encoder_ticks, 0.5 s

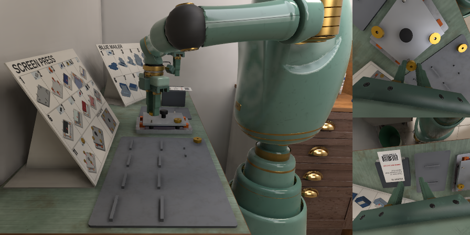R joints 75 72 -65 133 126 -119 92, 361 -299 162, 0 0 -100, -13 99 0, 40. L joints 92 18 -99 98 112 -96 146, 451 37 80, 0 0 -100, -59 81 0, 25. Torso joints 302. Base. Camera 429 876 334, -6 -95 -31, -100 5 5
2896,2867,1303,3564,3480,699,3092,40,3099,2253,920,3158,3318,958,3707,25,302,0,0,2048

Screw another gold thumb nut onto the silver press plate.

2896,2867,1303,3564,3480,699,3092,40,3087,2240,907,3131,3297,986,3781,23,302,0,0,2048
